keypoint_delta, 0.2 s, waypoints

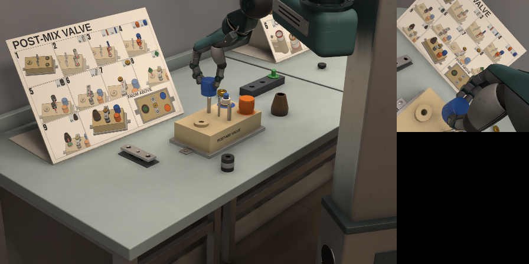R 31 571 1474, 0 100 0, -80 0 59, 31, tips 15 24 124, 21 69 125, 4 71 125. Base. Camera 731, 1 43 90, 100 -1 0

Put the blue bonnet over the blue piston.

R527500553486500507516500497t501512497i499491498m500495499 B500500500
